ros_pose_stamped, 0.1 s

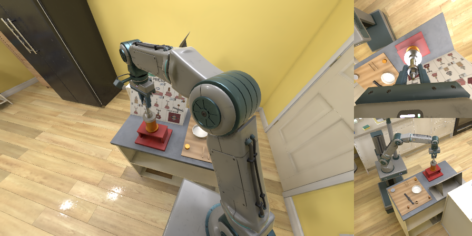R 336 486 1094, 0 0 -100, 26 96 0, 27. Camera -4 182 1465, 62 26 -74, 39 -92 0
pose: {position: {x: 0.3359, y: 0.4864, z: 1.0940}, orientation: {x: -0.133, y: -0.991, z: -0.001, w: 0.000}}
gripper: {position: 0.0269}

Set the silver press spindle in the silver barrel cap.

pose: {position: {x: 0.3364, y: 0.4857, z: 1.0888}, orientation: {x: -0.133, y: -0.991, z: 0.000, w: 0.000}}
gripper: {position: 0.0158}
